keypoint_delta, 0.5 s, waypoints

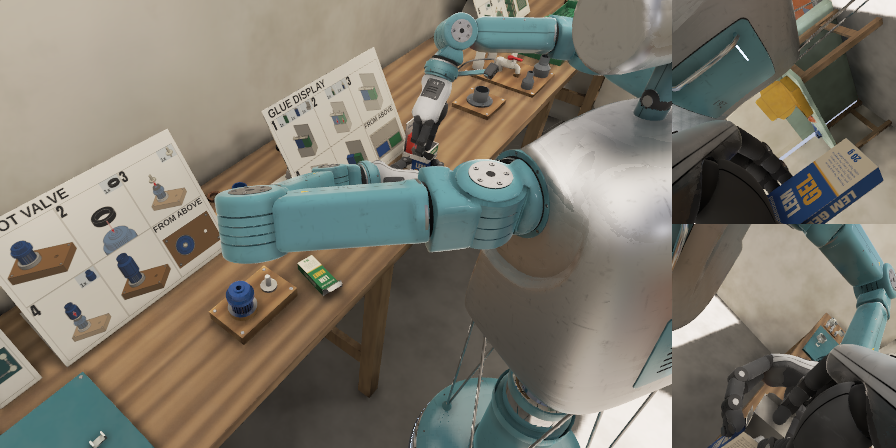R 178 591 805, -4 100 -7, -53 -8 -85, 8, tips 15 30 124, 15 62 125, 7 45 62. L 178 627 800, 50 14 86, -87 0 50, 35, tips 15 -21 124, 21 -70 125, 4 -71 125. Base. Camera 1628, 0 71 71, 100 0 0

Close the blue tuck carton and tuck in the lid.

R505478506488500484494497492t500503500i500499501m500499506 L500500500513499492488499507t500486497i501508498m500504499 B500500500
